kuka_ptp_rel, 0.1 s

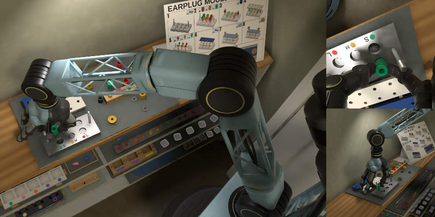R joints -9 26 20 92 -10 62 -16, 690 281 66, 3 2 -100, 66 75 3, 16, tips 0 -19 176, 30 102 174, 0 20 178, -30 95 176. Torso joints 260. Camera 187 508 1108, 25 -44 -86, -74 -66 12

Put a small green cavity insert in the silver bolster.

PTP_REL {A1 0.02, A2 0.06, A3 -0.02, A4 0.10, A5 -0.02, A6 -0.16, A7 -0.01}
GRIP(1.5)
